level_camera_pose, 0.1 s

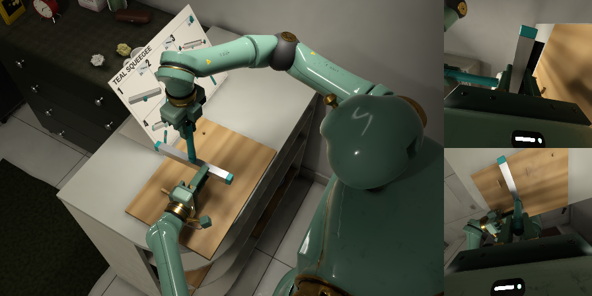R -105 802 618, 1 100 -1, 60 0 80, 20. L -71 946 580, 48 1 88, -1 100 0, 25. Base. Camera 1090, -2 82 57, 100 2 0
R474700405501600499560500580020 L482736395548501588499600500025 B500500500

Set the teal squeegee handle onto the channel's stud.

R474701405501600498591500540000 L482736395548500588499600500000
